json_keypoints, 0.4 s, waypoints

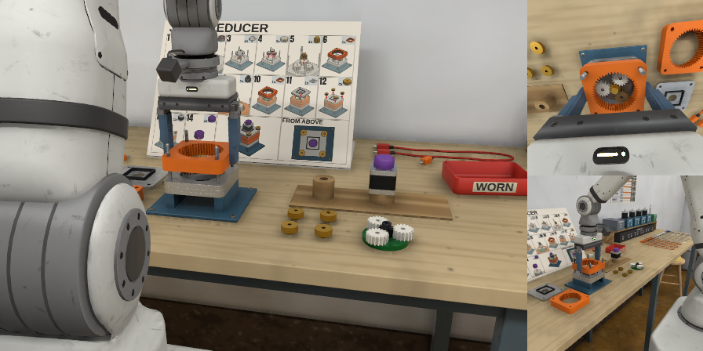R 498 49 86, 0 0 -100, 0 100 0, 97. Base. Camera -222 -220 334, 91 21 -35, 22 -97 -1
{"arm": {"points": [498.8, 48.7, 206.0, 498.6, -9.8, 85.9, 498.3, 107.7, 86.1]}, "base": [0.0, 0.0, 0.000]}

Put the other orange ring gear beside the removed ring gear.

{"arm": {"points": [496.9, 55.3, 270.8, 496.8, -0.6, 150.6, 496.4, 112.0, 151.0]}}
